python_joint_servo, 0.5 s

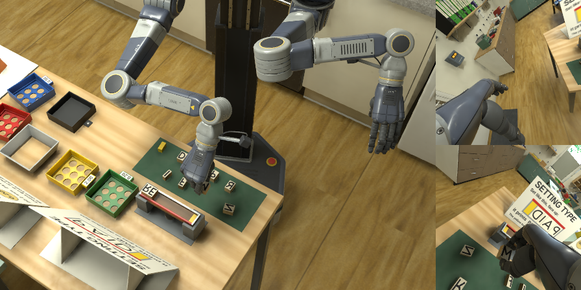R joints 13 66 -77 87 31 -98 83, 535 -33 115, -6 2 -100, 94 -35 -6, 14, tips 15 26 124, 16 65 125, 7 44 63, -10 41 57, -21 41 52. L joints -14 105 74 107 -71 -102 -89, 423 398 299, 0 0 -100, -100 0 0, 96, tips 15 12 123, 21 -106 124, 4 -106 125, -13 -107 122, -28 -104 102. Torso joints 630. Base. Camera 1327 100 1408, -59 -7 -81, -13 99 1
right.servo_j([0.231, 1.158, -1.342, 1.514, 0.544, -1.713, 1.452])
right.gripper.move(0.014)
right.move_thumb(0.015, 0.026, 0.124)
right.move_index(0.016, 0.065, 0.125)
right.move_middle(0.007, 0.044, 0.063)
right.move_ring(-0.010, 0.041, 0.057)
right.move_little(-0.021, 0.041, 0.052)
left.servo_j([-0.246, 1.831, 1.299, 1.865, -1.245, -1.777, -1.556])
left.gripper.move(0.096)
left.move_thumb(0.015, 0.012, 0.123)
left.move_index(0.021, -0.106, 0.124)
left.move_middle(0.004, -0.106, 0.125)
left.move_ring(-0.013, -0.107, 0.122)
left.move_little(-0.028, -0.104, 0.102)
torso.move(0.630)
base.move(0.000, 0.000, 0.000)

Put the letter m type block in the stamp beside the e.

right.servo_j([0.486, 1.164, -1.310, 1.497, 0.619, -1.643, 1.269])
right.gripper.move(0.000)
right.move_thumb(0.016, 0.040, 0.120)
right.move_index(0.017, 0.052, 0.121)
right.move_middle(0.007, 0.045, 0.063)
right.move_ring(-0.010, 0.043, 0.056)
right.move_little(-0.022, 0.042, 0.051)
